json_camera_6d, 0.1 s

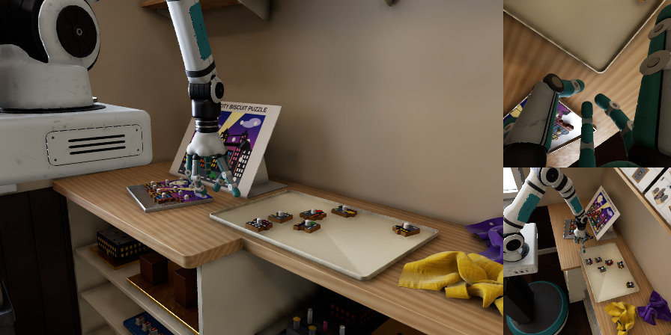R -113 53 1064, 0 97 24, -91 9 -40, 24, tips 0 -20 146, 110 -36 132, 12 16 146, -12 16 147, -112 -36 130. Base. Camera 371, 0 -97 -23
{"arm": {"position": [-0.113, 0.053, 1.064], "rotation": [0.406, 0.218, -0.887, -0.914, 0.092, -0.395], "gripper": 0.024, "thumb": [0.000, -0.020, 0.146], "index": [0.110, -0.036, 0.132], "middle": [0.012, 0.016, 0.146], "ring": [-0.012, 0.016, 0.147], "little": [-0.112, -0.036, 0.130]}, "base": [0.000, 0.000, 0.000]}

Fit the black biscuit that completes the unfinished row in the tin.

{"arm": {"position": [-0.065, 0.062, 1.029], "rotation": [0.185, 0.226, -0.956, -0.983, 0.043, -0.180], "gripper": 0.024, "thumb": [0.000, -0.020, 0.146], "index": [0.114, -0.037, 0.128], "middle": [0.012, 0.016, 0.146], "ring": [-0.012, 0.017, 0.147], "little": [-0.113, -0.037, 0.129]}, "base": [0.000, 0.000, 0.000]}
